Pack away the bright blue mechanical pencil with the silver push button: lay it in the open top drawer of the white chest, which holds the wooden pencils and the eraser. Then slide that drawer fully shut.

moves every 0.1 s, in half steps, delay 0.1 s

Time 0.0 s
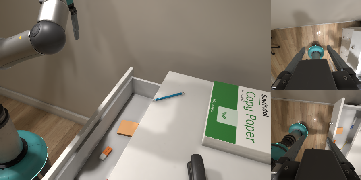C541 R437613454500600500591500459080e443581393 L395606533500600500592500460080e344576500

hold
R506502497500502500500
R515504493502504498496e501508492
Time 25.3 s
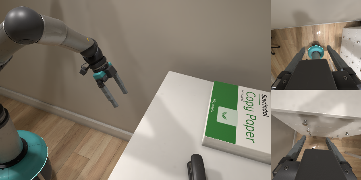C541 R487661421547586480460500408075e432569387 L395606533500600500591500460080e344576500

R480480514
R487486508500500502500
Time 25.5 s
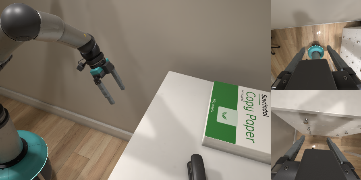C541 R485659422546586480460500408080e430566387 L395605533500600500592500460080e344576500

R494494503
hold
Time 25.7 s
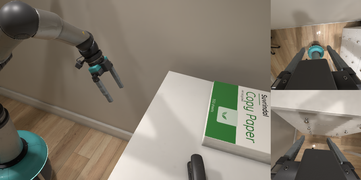C541 R484658423546587480460500408080e430566387 L395606533500600500592500460080e344576500

hold
hold
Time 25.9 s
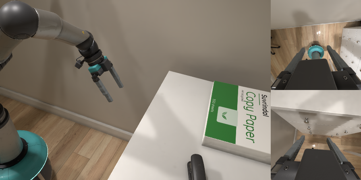C541 R484658423546587480460500408080e430566387 L395606533500600500592500460080e344576500

hold
hold
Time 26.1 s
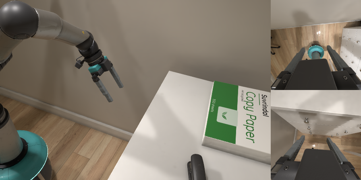C541 R484658423546587480460500408080e430566387 L395606533500600500591500460080e344576500

hold
hold
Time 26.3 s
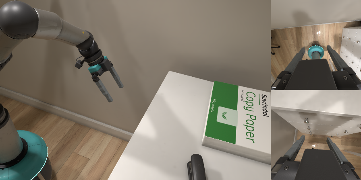C541 R484658423546587480460500408080e430566387 L395606533500600500592500460080e344576500

hold
hold
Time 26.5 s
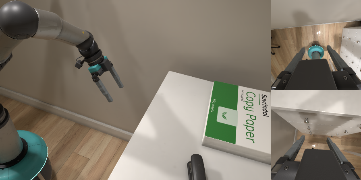C541 R484658423546587480460500408080e430566387 L395606533500600500592500460080e344576500

hold
hold
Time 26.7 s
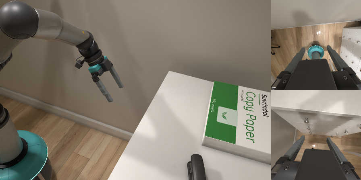C541 R484658423546587480460500408080e430566387 L395605533500600500592500460080e344576500

hold
hold
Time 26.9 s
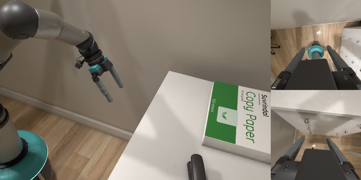C541 R484658423546587480460500408080e430566387 L395605533500600500592500460080e344576500

hold
hold
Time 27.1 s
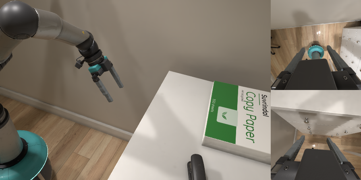C541 R484658423546587480460500408080e430566387 L395605533500600500592500460080e344576500

done
